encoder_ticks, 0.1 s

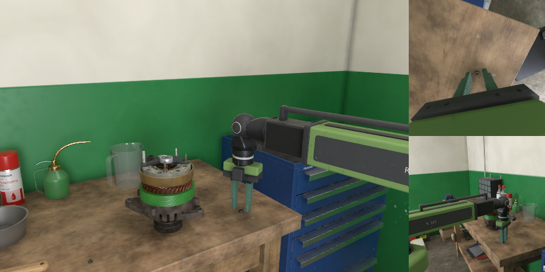R joints 34 97 0 -90 -109, 559 -347 21, 0 0 -100, -96 26 0, 32. Torso joints 657. Camera 471 565 493, 21 -94 -26, -97 -22 1
2438,97,2048,1022,808,32,657

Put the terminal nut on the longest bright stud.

2438,97,2048,1022,807,32,651
